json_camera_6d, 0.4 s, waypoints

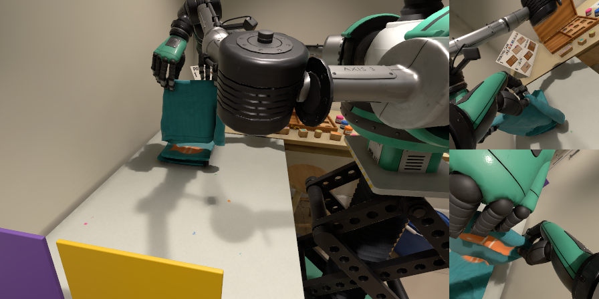R -164 -200 714, -21 81 55, -27 49 -83, 2, tips 18 42 123, 23 60 126, 4 59 125, -13 53 122, -28 55 109. L -24 -202 692, -4 81 59, -11 58 -81, 1, tips 16 -42 122, 22 -59 126, 5 -58 126, -13 -52 122, -28 -52 109. Base. Camera 438, 5 -88 -47
{"right": {"position": [-0.164, -0.200, 0.714], "rotation": [0.940, 0.320, -0.114, -0.269, 0.495, -0.826], "gripper": 0.002, "thumb": [0.018, 0.042, 0.123], "index": [0.023, 0.060, 0.126], "middle": [0.004, 0.059, 0.125], "ring": [-0.013, 0.053, 0.122], "little": [-0.028, 0.055, 0.109]}, "left": {"position": [-0.024, -0.202, 0.692], "rotation": [0.994, 0.091, -0.065, -0.106, 0.579, -0.808], "gripper": 0.001, "thumb": [0.016, -0.042, 0.122], "index": [0.022, -0.059, 0.126], "middle": [0.005, -0.058, 0.126], "ring": [-0.013, -0.052, 0.122], "little": [-0.028, -0.052, 0.109]}, "base": [0.000, 0.000, 0.000]}

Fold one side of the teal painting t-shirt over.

{"right": {"position": [-0.136, -0.148, 0.633], "rotation": [0.944, 0.296, -0.147, -0.265, 0.410, -0.873], "gripper": 0.000, "thumb": [0.019, 0.071, 0.107], "index": [0.020, 0.039, 0.117], "middle": [0.005, 0.049, 0.121], "ring": [-0.013, 0.053, 0.122], "little": [-0.028, 0.055, 0.109]}, "left": {"position": [0.000, -0.149, 0.609], "rotation": [0.995, 0.081, -0.057, -0.089, 0.482, -0.871], "gripper": 0.000, "thumb": [0.020, -0.072, 0.106], "index": [0.020, -0.038, 0.117], "middle": [0.005, -0.046, 0.120], "ring": [-0.012, -0.052, 0.121], "little": [-0.028, -0.052, 0.109]}, "base": [0.000, 0.000, 0.000]}
